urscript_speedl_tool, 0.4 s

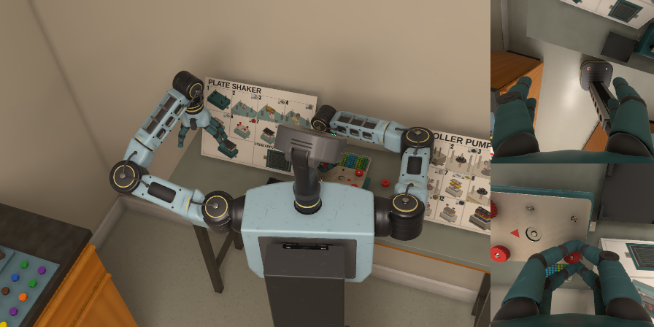R 85 1534 1318, 0 100 0, -95 0 31, 0, tips 20 1 127, 19 7 132, -19 7 133, -19 1 127. L -293 1294 1254, 0 100 0, 99 0 -12, 112, tips 19 66 131, 19 -66 131, -19 -66 131, -19 66 131. Base. Camera 1638, -9 75 66, 99 12 0

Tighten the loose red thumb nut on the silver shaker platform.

speedl(in_tool([-0.001, 0.000, 0.000, 0.00, 0.00, -0.78]), a=5) # right
rq_move(235) # right
set_thumb([0.000, -0.107, 0.070]) # right
set_index([0.000, 0.136, 0.131]) # right
set_middle([0.000, 0.137, 0.132]) # right
set_ring([0.000, -0.132, 0.116]) # right
speedl(in_tool([0.000, 0.000, 0.000, 0.00, 0.00, 0.00]), a=5) # left
rq_move(0) # left
set_thumb([0.000, 0.000, 0.000]) # left
set_index([0.000, 0.000, 0.000]) # left
set_middle([0.000, 0.000, 0.000]) # left
set_ring([0.000, 0.000, 0.000]) # left
set_base([0.000, 0.000, 0.000])
